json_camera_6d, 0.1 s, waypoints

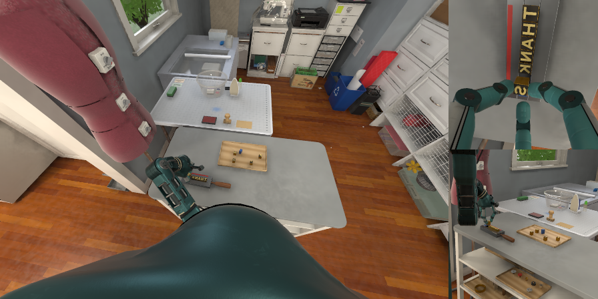R -190 127 758, 0 47 88, -60 71 -37, 20, tips 0 -22 155, 13 7 154, -16 9 153. Base. Camera 1499, 0 -58 -82
{"arm": {"position": [-0.190, 0.127, 0.758], "rotation": [0.802, 0.529, -0.279, -0.598, 0.709, -0.374], "gripper": 0.020, "thumb": [0.000, -0.022, 0.155], "index": [0.013, 0.007, 0.154], "middle": [-0.016, 0.009, 0.153]}, "base": [0.000, 0.000, 0.000]}

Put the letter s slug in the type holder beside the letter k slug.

{"arm": {"position": [-0.189, 0.130, 0.763], "rotation": [0.794, 0.536, -0.288, -0.608, 0.701, -0.374], "gripper": 0.016, "thumb": [0.000, -0.020, 0.155], "index": [0.012, 0.005, 0.153], "middle": [-0.015, 0.009, 0.153]}, "base": [0.000, 0.000, -0.001]}
